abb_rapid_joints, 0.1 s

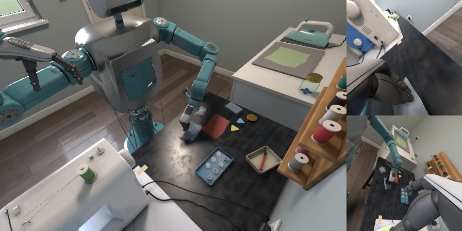R joints 86 75 -11 109 127 -115 -6, 310 -360 452, 0 0 -100, 50 87 0, 96, tips 15 -12 123, 21 106 124, 4 106 125. L joints 74 29 -85 97 75 -48 -16, 465 10 30, 0 0 -100, -17 98 0, 0, tips 14 -39 126, 16 -53 126, 7 -43 74. Torso joints 241. Camera 841 -398 693, -53 46 -71, 72 69 -9
T_ROB_R: MoveAbsJ [86.3,75.1,-10.6,108.7,126.8,-115.3,-5.8], vmax, fine, tool0;
T_ROB_R: g_MoveTo 96.0;
T_ROB_R: Set_thumb [15.0,-12.1,123.1];
T_ROB_R: Set_index [21.2,105.7,124.2];
T_ROB_R: Set_middle [4.1,106.4,125.3];
T_ROB_L: MoveAbsJ [73.6,29.0,-85.4,96.8,75.0,-48.1,-16.0], vmax, fine, tool0;
T_ROB_L: g_MoveTo 0.0;
T_ROB_L: Set_thumb [14.3,-38.7,125.8];
T_ROB_L: Set_index [16.3,-53.0,126.0];
T_ROB_L: Set_middle [6.6,-43.3,73.7];
Set_torso [240.9];

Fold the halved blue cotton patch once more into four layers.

T_ROB_R: Set_thumb [15.0,-12.0,123.1];
T_ROB_R: Set_index [21.2,105.6,124.3];
T_ROB_R: Set_middle [4.0,106.3,125.3];
T_ROB_L: MoveAbsJ [75.5,25.5,-84.1,92.0,78.0,-49.9,-18.1], vmax, fine, tool0;
T_ROB_L: g_MoveTo 10.4;
T_ROB_L: Set_thumb [15.3,-29.5,124.9];
T_ROB_L: Set_index [14.5,-66.1,126.7];
T_ROB_L: Set_middle [6.5,-43.3,73.8];
